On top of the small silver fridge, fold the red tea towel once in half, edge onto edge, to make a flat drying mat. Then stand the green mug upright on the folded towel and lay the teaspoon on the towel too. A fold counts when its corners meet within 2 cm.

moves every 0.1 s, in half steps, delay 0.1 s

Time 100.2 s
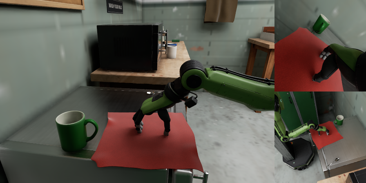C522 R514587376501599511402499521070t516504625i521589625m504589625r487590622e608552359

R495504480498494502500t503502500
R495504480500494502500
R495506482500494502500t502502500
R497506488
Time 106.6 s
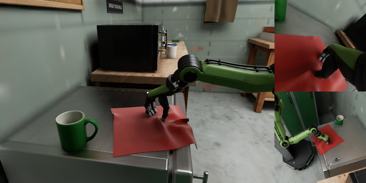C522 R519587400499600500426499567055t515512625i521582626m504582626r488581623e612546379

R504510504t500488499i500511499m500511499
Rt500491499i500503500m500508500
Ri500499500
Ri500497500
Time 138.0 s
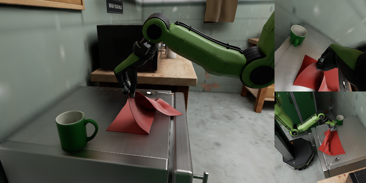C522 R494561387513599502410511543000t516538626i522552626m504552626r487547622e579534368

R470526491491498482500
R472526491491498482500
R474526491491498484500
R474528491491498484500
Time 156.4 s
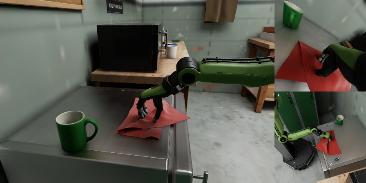C522 R512586396492600504414491550033t515523625i521571625m504571625r487571622e611535373

hold
Rt499495500
R504506502
hold
Rt499496500
hold
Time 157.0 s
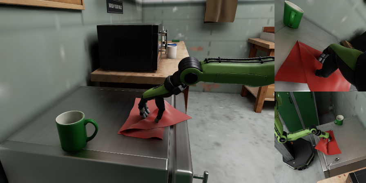C522 R513586396492600504414491550034t515522624i521571625m504571625r487571622e612535373

R502500502
R502486502t499497501e500482502
R502472504e500466502
R500468502t500502500e500464500
R500480500t500504500e500480500
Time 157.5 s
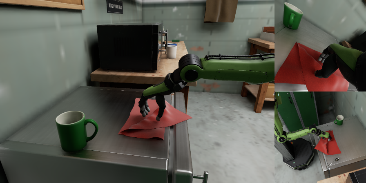C522 R513583396492600504414491550037t514519625i521571625m504571625r487571622e612531373

hold
Rt500502500
hold
hold
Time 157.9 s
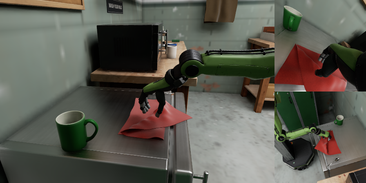C522 R514581396492600504414491550034t515522625i521571625m504571625r487571622e612529373

R502498500
R514488499502498502500t500492500i500508500m500508500r500508500
R526478501504498504500
R538478502504496506500m500507500r500507500
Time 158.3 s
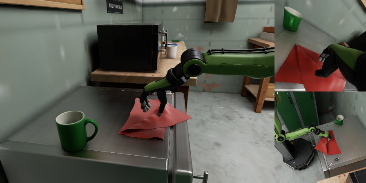C522 R515579396491599505414490549041t515519625i521575626m504575625r487575622e613528373

R546484504504496506500
R550494504502494504500
R550498506502494504500
R552500510502494504500
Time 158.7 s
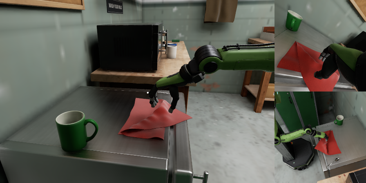C522 R525577397487599507412485546050t515515625i521579625m504579625r487580622e624524378

R555502512500492504500
R556502510500490504500
R554500510498488504500
R554502510498488502500
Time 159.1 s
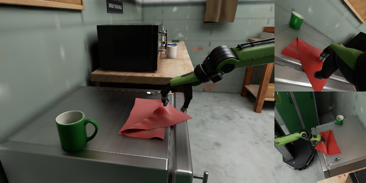C522 R536577400484598506410482540050t515515625i521579625m504580625r487580622e636515386

R554504510496484502500
R550504508496480502500
R544504508498478504500
R534506507498474506500
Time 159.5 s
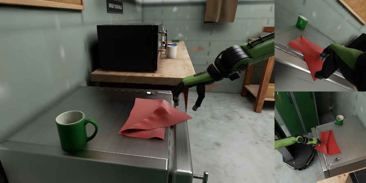C522 R548577402480598502406481527050t515515625i521579625m504580625r487580622e645500398

R530508505498472510500
R526510503497474514500
R524510503497474516500
R522510503497476520500
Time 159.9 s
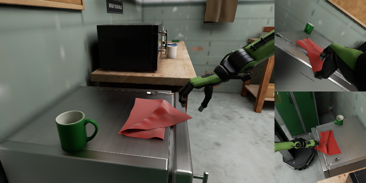C522 R553579402473596496404473510050t515515625i521579625m504580625r487580622e647495401

R518508503497480524500
R518508503499482526500
R518508501501486528500
R518510501501490528500
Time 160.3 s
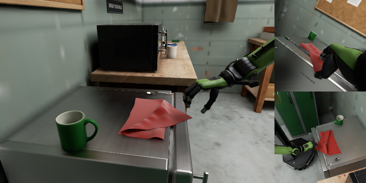C522 R557581403457590490410457497050t515515625i521579625m504580625r487580622e648496400

R516510501501494528500
R510506500501496518500
hold
hold
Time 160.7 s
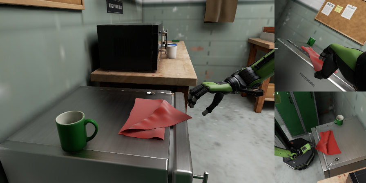C522 R559582403444582489418443493050t515515625i521579625m504580625r487580622e648502394

hold
R506506502499500512500
R512512503499500524500
R514516501501502528500
R512514499501504528500
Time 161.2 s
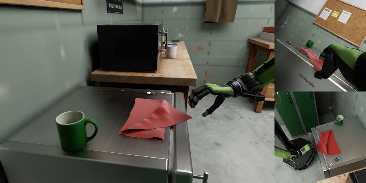C522 R560583403435575489425434493050t515515625i521579625m504580625r487580622e646505391

R508514500501504526500
R506514502501506524500
R506514502501506524500
R506512500501506522500
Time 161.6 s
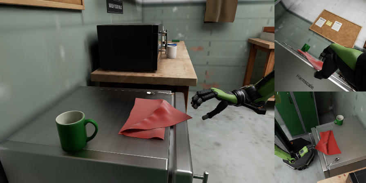C522 R561586404421561492439421495050t515515625i521579625m504580625r487580622e640514385

R506512498501508522500
R504512498499508518500
R500506498498504510500
R500502500500502504500
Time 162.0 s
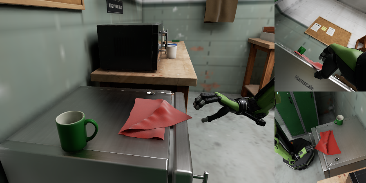C522 R562588404413549496451413498050t515515625i521579625m504580625r487580622e628522380

hold
hold
R490504500500502500500
R482508499500504502500
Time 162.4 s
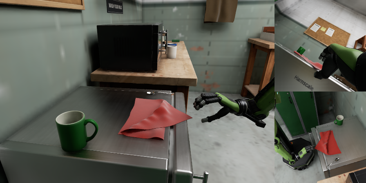C522 R562588404412548497452412498050t515515625i521579625m504580625r487580622e626523380

R474510499500506502500
R472510501500506502500
R472506501
R472502501500502500500
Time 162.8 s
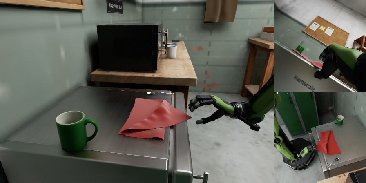C522 R557590404412547500453412500050t515515625i521579625m504580625r487580622e620525378

R476502503500502500500
R480502503
R488500501
R496500500500500500500
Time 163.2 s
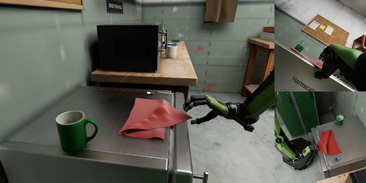C522 R552590404412547501453412501050t515515625i521579625m504580625r487580622e618526378

hold
hold
Rt500507500i500496500m500496500r500496500
Rt500508500i500495500m500495500r500495500
Ri500495500m500495500r500495500
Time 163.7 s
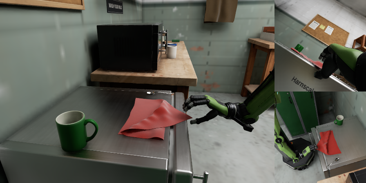C522 R552590404412547502453412501048t515516625i521578626m504579625r487579622e617526378

Rt500506500i500495500m500495500r500494500
Rt500505500i500494500m500495500r500494500
Rt500505500i500495500m500495500r500494500
Rt500505500i500494500m500495500r500494500
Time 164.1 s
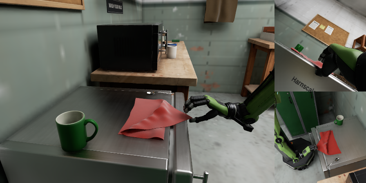C522 R552590404412547502453412501030t515525625i521570626m504571625r487571622e617526378

Rt500505500i500494500m500495500r500494500
Rt500505500i500494500m500495500r500494500
Rt500506500i500494500m500495500r500494500
Rt500506500i500494500m500495500r500494500
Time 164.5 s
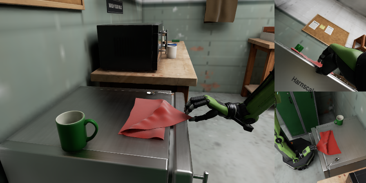C522 R552590404412547502453412501019t515531625i521564626m504566625r487564622e617526378

Rt500506500i500494500m500495500r500494500
Rt500506500i500494500m500495500r500494500
Rt500506500i500494500m500495500r500494500
Rt500507500i500494500m500495500r500494500
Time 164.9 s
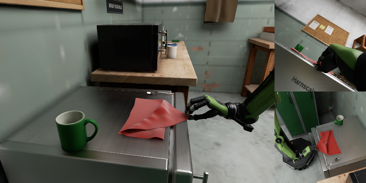C522 R552590404412547502453412501004t515539625i521556626m504559626r487556622e617526378

Rt500507499i500493499m500495500r500494499
Rt500507499i500492498m500494500r500494499
Rt500505499m500494499
Rt500504499i500496499m500493499
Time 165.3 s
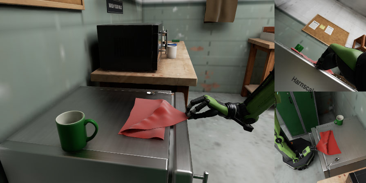C522 R552590404412547502453412501000t515540626i521553626m504555626r487549621e617526378

Rt500510497i500495498m500497498
Rt500515496i499492498m500496498
Rt501520494i499490496m501496497
Rt501521494i499490496m501494497
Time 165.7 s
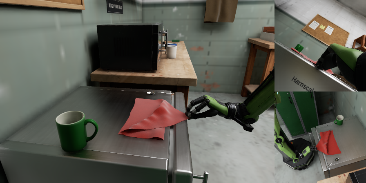C522 R552590404412547502453412501000t515540626i521552626m503553627r487547621e617526378

Rt501519494
hold
hold
hold
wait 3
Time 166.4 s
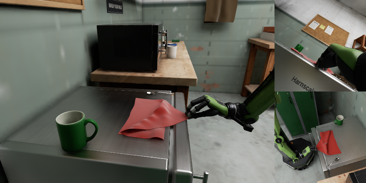C522 R552590404412547502453412501000t516542626i522553626m504554627r487547621e617526378

R498492502500496494500
R498484502499492488500
R498478502499490486500t501516495i498490496
R498478500499492484500t500515495m500494497
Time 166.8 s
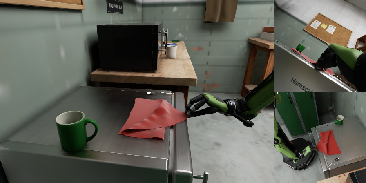C522 R552588405414552498448414499000t516542626i522553626m504554627r487547621e624524379

R496480502501492482500
R498482502501494480500
R496482502499494480500
R496482502499494478500
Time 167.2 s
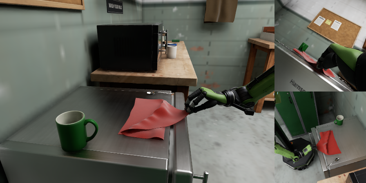C522 R551584405423563494437422496000t515542626i521553626m504554627r487547621e635517384

R494484502497496478500t501516495
R494486502497498476500
R492486502497500476500
R492486504497500476500i499489496m501493497
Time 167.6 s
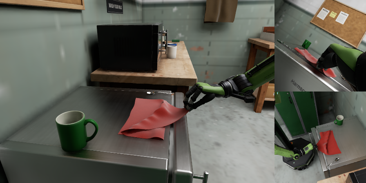C522 R551582405435575491425434496000t515542626i521553626m504555627r487547621e642509390

R492486504497502476500t501516495
R492486502497504474500
R492486502497506474500t501517495i499488496
R492486502499508474500
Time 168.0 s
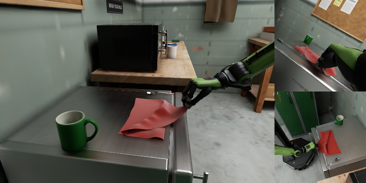C522 R550579406450586490414449499000t515543626i521554627m504555627r487547621e644502397

R490484502499510474500
R490484502501512476500t501517494
R490484502501514478500
R490484502503518478500
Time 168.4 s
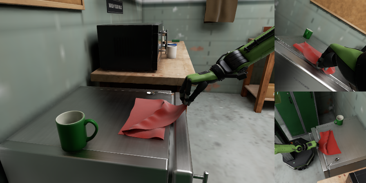C522 R548576407465594493406466506000t515543626i522553626m504555627r487547621e644495404

R488482503503520480500
R488482505503522482500
R488480507503522486500
R486478509503524488500
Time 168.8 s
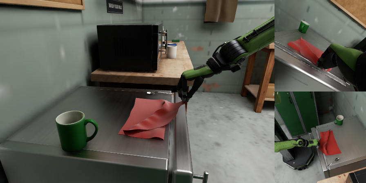C522 R547573408478598499404479520000t516543626i522552626m504555627r487547621e642491407

R484478511504524492500
R485480513502524494500
R483478513502526496500
R481476515502526498500
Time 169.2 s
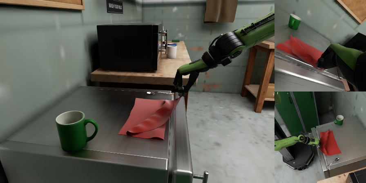C522 R544568411485599504408484537000t516542626i522552626m504555627r487547621e640491409

R477476517502524500500
R475478517502524502500
R475480517502524502500
R475480519502524502500
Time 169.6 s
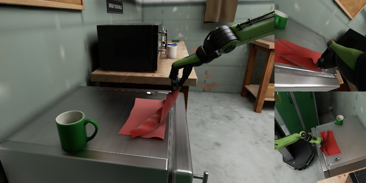C522 R539563414486599508417484553000t516542626i522552626m504555627r487547621e637495408

R475480519502522500500
R475480519504522500500
R473482519502524500500
R469484521502524498500
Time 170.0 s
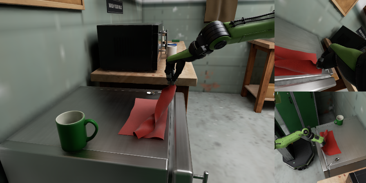C522 R534559418487599512427483566000t516542626i522552626m504555627r487547621e632501406

R469486523502522498500
R467490525500522496500
R467494525500522494500
R469494523498520494500
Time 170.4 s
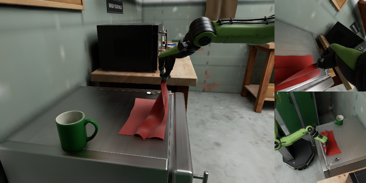C522 R528557423492599513438484577000t516542626i522552626m504555627r487547621e623510401

R481496517
R494498508500504500500
R502498502
hold
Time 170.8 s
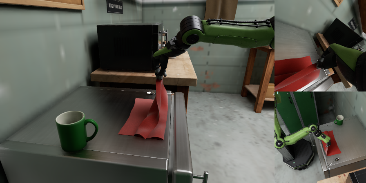C522 R524557426495599513444486582000t516542626i522552626m504555627r487547621e616514399

hold
hold
hold
hold
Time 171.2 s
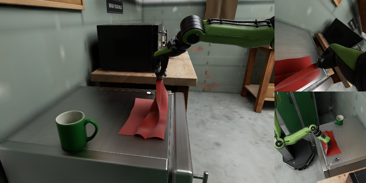C522 R524557426494599513444486581000t516542626i522552626m504555627r487547621e616514399

R490492500500504498500
R476484501498508496500
R468482503498510494500
R466484505498508492500
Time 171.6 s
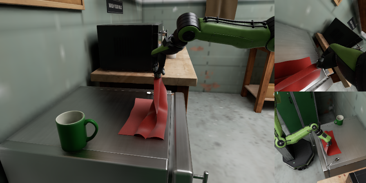C522 R521555426497599512446488584000t516543626i522552626m504555627r487547621e612515398

R464486506496508492500
R462486506494508492500
R458490506492508492500
R456496508492506492500
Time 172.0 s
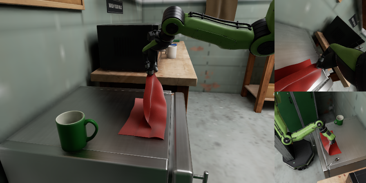C522 R514552427503600508451495587000t516543626i522552626m504555627r487547621e600518395

R454504510492504492500
R454512512492502492500
R454518512490502492500
R456522510490500492500
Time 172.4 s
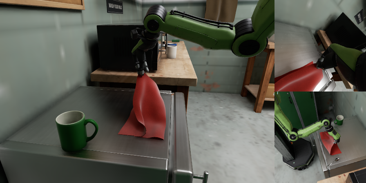C522 R503554429510600499453505588000t516543626i522553626m504555627r487547621e582517392

R460526510490500494500
R462528508490500494500
R464532508490500494500
R468536507490500494500
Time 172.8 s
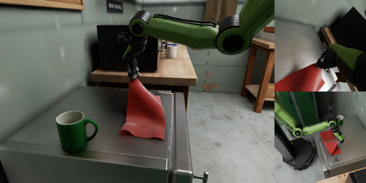C522 R495560431515599492454514588000t516543626i522553626m504555627r487547621e569514389

R474538507490502494500
R476540507490502494500
R482540511492502494500
R486540511492502496500
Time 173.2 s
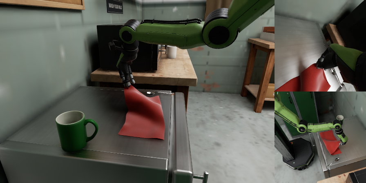C522 R490568432519597485455522587000t516543626i522553626m504555627r487547621e561510388

R490538510492504496500
R494538508494502498500
R498536508494502498500
R500532508494502500500
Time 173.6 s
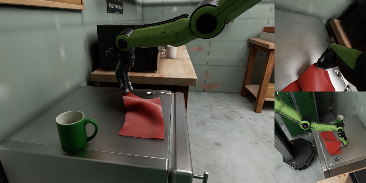C522 R489576434521595479457528586000t516543626i522553626m504555627r487547621e553503388

R500518506
hold
hold
hold
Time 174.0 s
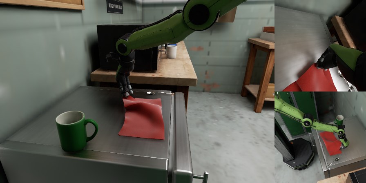C522 R489580435521595477458530586000t516543626i522553626m504555627r487547621e548498389

hold
R504498502500502498500
R508494504500504498500
R512494507502506498500
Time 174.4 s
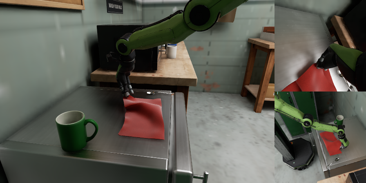C522 R489579435521595477459530586000t516543626i522553626m504555627r487547621e548499389

R516496509502506498500
R518498509500508496500
R516498509500508496500
R517498511500508496500
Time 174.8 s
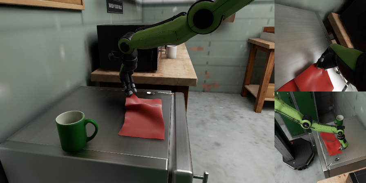C522 R493579437522595476465531589000t516543626i522553626m504555627r487547621e551501390

R519498511500508496500
R519500513500508498500
R517502515500508498500
R517506513500508498500
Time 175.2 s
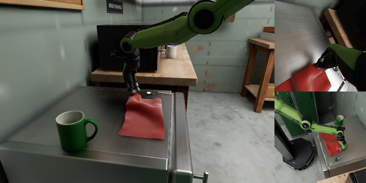C522 R496579440522594475470531590000t516543626i522553626m504555627r487547621e552501391

R517506513500506498500
R517510511498506498500
R515510511
R513510511500504500500
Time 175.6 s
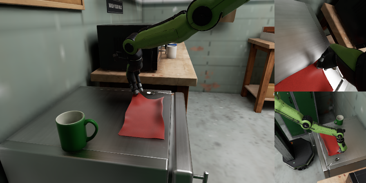C522 R500581443522594473475533591000t516543626i522553626m504555627r487547621e551497393

R510510510500504500500
R508506506
R502502502
hold
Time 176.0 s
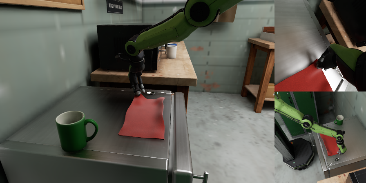C522 R501582444522594472476533592000t516543626i522553626m504555627r487547621e550496394

hold
R498506502500502504500
R498512506500502508500
R496512506502500508500
R496510506504500506500
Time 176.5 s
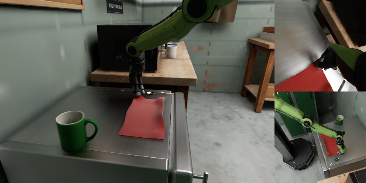C522 R501584445518594472476532592000t516543626i522553626m504555627r487547621e548493395

R498510502504500504500
R500508500502500504500
R500504500
hold
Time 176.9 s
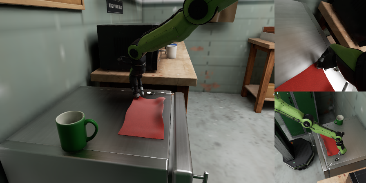C522 R501586445515595474475529592000t516543626i522552626m504555627r487547621e549494394

hold
hold
Rt500515495i498491496m500494496r500501501
Rt500504498i499498499m500500498r500508501
R500498502t499492499i500509500m500506498r500514501
